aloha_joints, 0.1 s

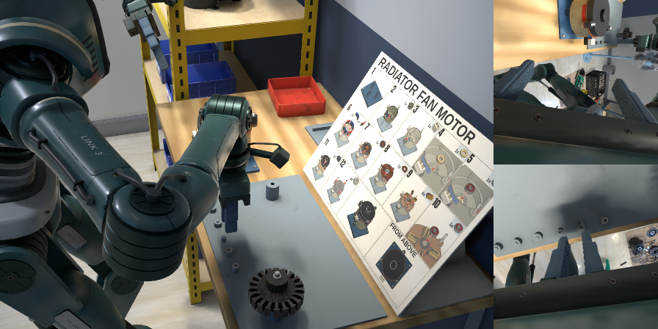R joints 70 71 -83 133 -103 86 -115, 322 -260 81, 0 0 -100, -5 -100 0, 19. L joints 127 113 -131 134 -59 63 -172, 289 247 178, 19 -79 -59, -24 -62 75, 110. Torso joints 430. Base. Camera 139 -965 711, 24 78 -57, 96 -29 1
[2.225, 1.980, -2.291, 2.338, -1.036, 1.108, -3.009, 1.00, 1.230, 1.232, -1.456, 2.317, -1.796, 1.497, -2.007, 0.17, 0.430, 0.000, 0.000, 0.000]

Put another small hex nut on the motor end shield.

[2.225, 1.979, -2.291, 2.338, -1.036, 1.108, -3.009, 1.00, 1.187, 1.248, -1.482, 2.301, -1.848, 1.448, -2.065, 0.17, 0.430, 0.000, 0.000, 0.000]
